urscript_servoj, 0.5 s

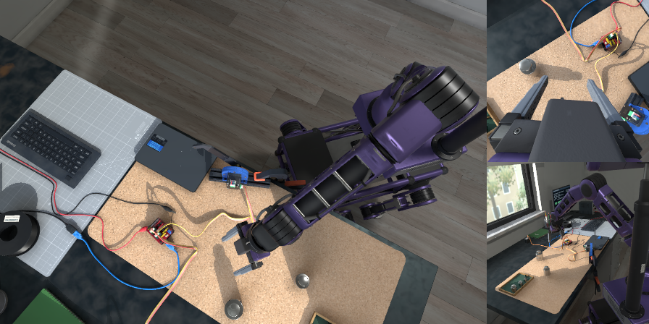R joints -43 38 -19 91 1 27 24, 609 273 154, 47 4 -88, 10 -100 1, 80. Torso joints 55. Camera 603 351 1020, -10 -34 -93, -96 27 0
servoj([-0.7460, 0.6588, -0.3393, 1.5893, 0.0105, 0.4670, 0.4146])
rq_move(2)
set_torso([0.055])

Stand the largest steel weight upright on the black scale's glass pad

servoj([-0.7088, 0.8937, -0.1946, 1.1809, 0.0295, 0.6589, 0.3088])
